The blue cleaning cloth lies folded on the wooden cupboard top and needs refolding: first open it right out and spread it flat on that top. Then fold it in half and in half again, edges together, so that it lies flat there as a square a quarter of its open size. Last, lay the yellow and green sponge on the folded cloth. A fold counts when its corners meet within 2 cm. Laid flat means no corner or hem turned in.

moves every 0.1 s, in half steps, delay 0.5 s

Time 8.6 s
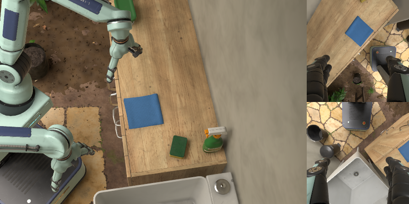C564 R434848353500600500558500581152t500408677i515590678m485590678e347757347 L475846466500600500442500419152t500592677i515409678m485409678e392750484

hold
L508510488500508500500t500496500i500504500m500504500
L523526467500518500500t500493500i500508500m500508500
L537538449500528500500t500490500i500510500m500510500
L541544442500534500500t500490500i500510500m500510500
L542546440501536498500t500491500i500510500m500510500
L542548440501534498500t500493500i500510500m500510500
L545548439499534497500t500494500i500510500m500510500
L545548439498534499500t500494500i500510500m500510500
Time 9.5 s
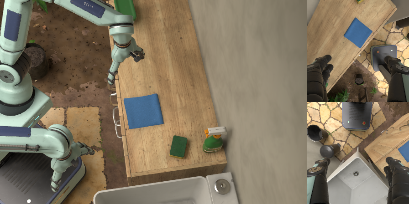C564 R434848354500600500558500581152t500408677i515590678m485590678e347757347 L479851460500600500433500426144t500584677i515418678m485418678e399751482

L542546440498536499500t500493500i500511500m500511500
L544546440499536497500t500493500i500511500m500511500
L544546440499534497500t500492500i500510500m500510500
L542546440501534498500t500492500i500504500m500504500
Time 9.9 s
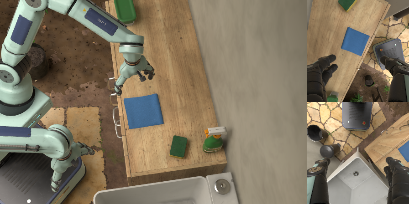C564 R434848353500600500558500581152t500408677i515590678m485590678e347757347 L489861447500600500416500446120t500574677i515431678m485431678e412756476

L544546440501534498500t500492500i500503500m500503500
L544546440499534497500t500499500i500501500m500501500
L544548440499536497500t500495500i500508500m500508500
L544548440499536497500t500501500i500501500m500501500
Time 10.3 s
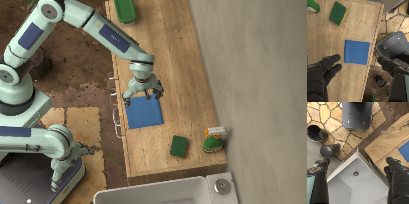C564 R434848353500600500558500581152t500408677i515590678m485590678e347757347 L498871434500600500405500469099t500565677i515444678m485444678e425764469

L546546441501534498500t500497500
L547546444501534498500t500496500i500501500m500501500
L553548445499528497500t500486499i500510499m500510499
L562550450499516497500t500500499i500499500m500499500
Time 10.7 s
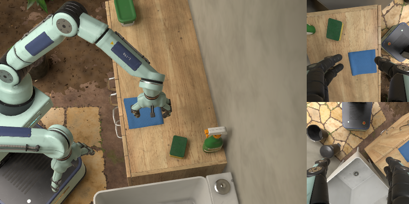C564 R434848353500600500558500581152t500408677i515590678m485590678e347757347 L507881422500600500400500494089t500559677i515447678m485447678e437773461

L567550454499506497500t500499500i500498500m500498500
L569550461t500505500i500494500m500494500
L563542467t500502500
L552534474
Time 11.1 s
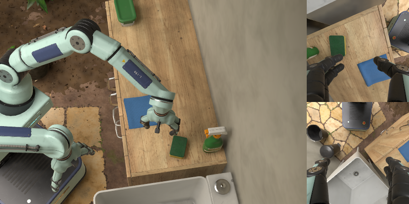C564 R434848353500600500558500581152t500408677i515590678m485590678e347757347 L517891410500600500402500518079t500553677i515451678m485451678e447786451

L535522482501500498500
hold
hold
hold
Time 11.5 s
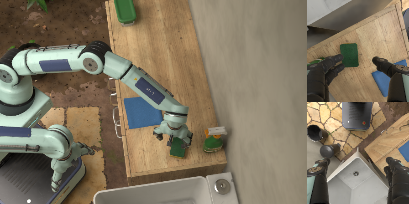C564 R434848353500600500558500581152t500408677i515590678m485590678e347757347 L531901401500600500402500521083t500554677i515448678m485448678e456805440

L500500500
L502504501
L503524503499500502500
L506544508499498502500
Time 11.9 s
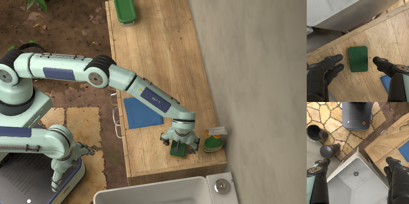C564 R434848353500600500558500581152t500408677i515590678m485590678e348757347 L536904399501600500402501521084t500554677i515448678m485448678e457813436

L505552506
L503542503
L500522500
L500508500
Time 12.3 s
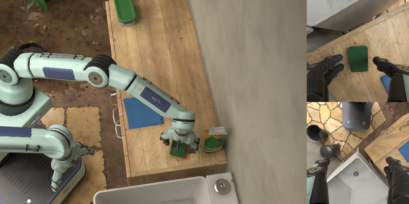C564 R433848353500600500558500581152t500408677i515590678m485590678e348757347 L536906399501600500402501521084t500554677i515448678m485448678e458814436

hold
Lt500498500i500502500m500502500
Lt500495500i500505500m500505500
Lt500491500i500509500m500509500
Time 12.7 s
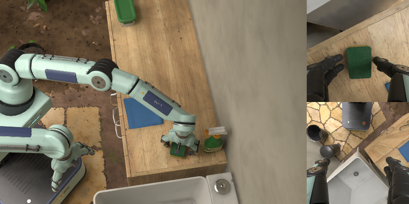C564 R434848353500600500558500581152t500408677i515590678m485590678e348757347 L536914400500600500402500520084t500554677i515448678m485448678e459820436

Lt500490500i500511500m500511500
Lt500489500i500511500m500511500
Lt500489500i500511500m500511500
Lt500498500i500502500m500502500
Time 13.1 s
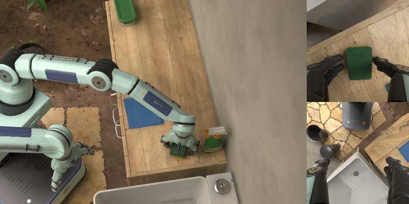C564 R434848353500600500558500581152t500408677i515590678m485590678e348757347 L537915400500600500402500520080t500553677i515449678m485449678e459820436

Lt500494499i500504499m500504499
Lt500492498i500505499m500506499
Lm500506499
Lt500494499
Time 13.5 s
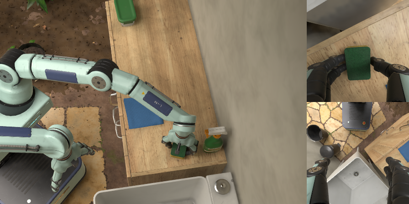C564 R434848353500600500558500581152t500408677i515590678m485590678e348757347 L537915400500600500402500520057t500541677i515461678m485461678e459820436

Lt500495499i500505499m500505499
hold
Lt500495499
hold
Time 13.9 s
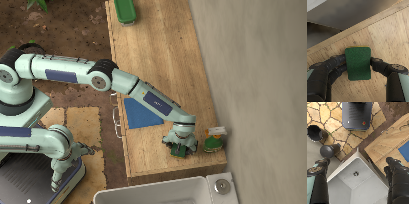C564 R434848353500600500558500581152t500408677i515590678m485590678e348757347 L537915400500600500402500520052t500538676i515463678m485463678e459820436

hold
L498470508e499482516
L496440520e494458525
L492426544
L488436565
L488458591
L488482603
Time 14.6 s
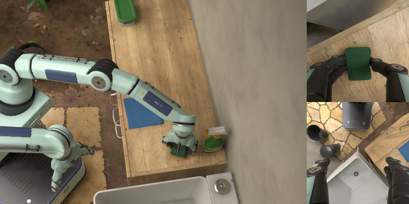C564 R434848353500600500558500581152t500408677i515590678m485590678e347757347 L536914400500600500402500520049t500537676i515465677m485464678e459818437

L488496610
L488498610
L488498610
L487500607
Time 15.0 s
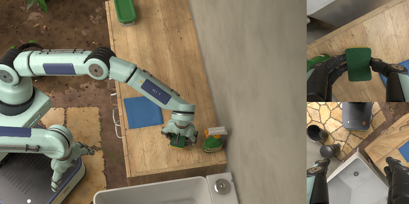C564 R434848353500600500558500581152t500408677i515590678m485590678e348757347 L535901410501600500402501520049t500537676i515465677m485464678e456805448

L487500609
L488500610
L487498609
L488498610
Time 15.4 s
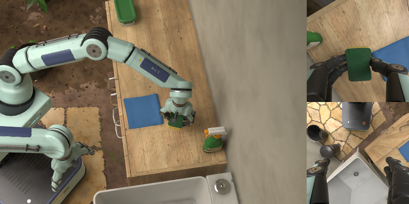C564 R434848353500600500558500581152t500408677i515590678m485590678e348757347 L533899434501600500402501520049t500537676i515465677m485465678e453797462

L487500609
L488500610
L487500609e485502554
L488498610
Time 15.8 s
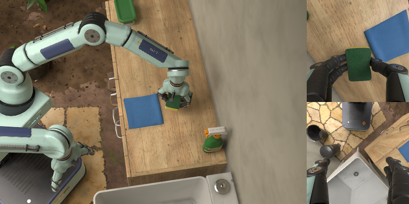C564 R434848353500600500558500581152t500408677i515590678m485590678e348757347 L530899457500600500402500520049t500537676i515465677m485465678e450793475

L488500610
L489500608
L487500607
L487502607
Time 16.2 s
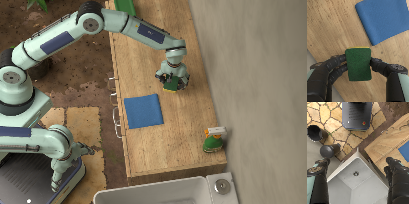C564 R434848353500600500558500581152t500408677i515590678m485590678e348757347 L527900480500600500402500521049t500537676i515465677m485465678e446793486

L488512605
L488526597
L492548571
L495562542
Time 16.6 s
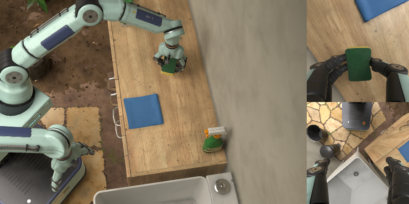C564 R434848353500600500558500581152t500408677i515590678m485590678e348757347 L525899503500600500402500520049t500537676i515465677m485465678e444795495

L498558518
L498542506
L500522500
hold
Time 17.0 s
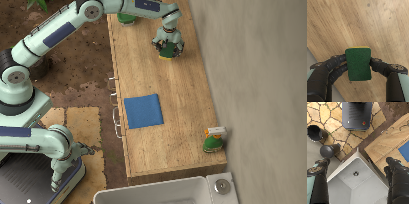C564 R434848354500600500558500581152t500408677i515590678m485590678e347757347 L522903524500600499402500520049t500537676i515465677m485465678e443802503

hold
hold
Lt500497500i500502500m500502500
Lt500504501i500495501m500495501
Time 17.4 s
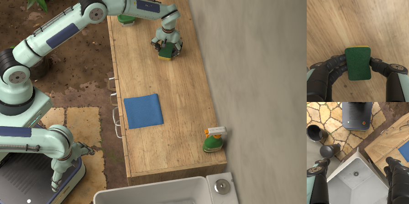C564 R434848354500600500558500581152t500408677i515590678m485590678e347757347 L522914528500600500402500521049t500537676i515465677m485465678e445807505

Lt500512501i500488501m500488501
Lt500514500i500486500m500487500
Lt500512499i500489499m500489499
Lt500505500i500495500m500495500
Lt500501500m500498500
hold
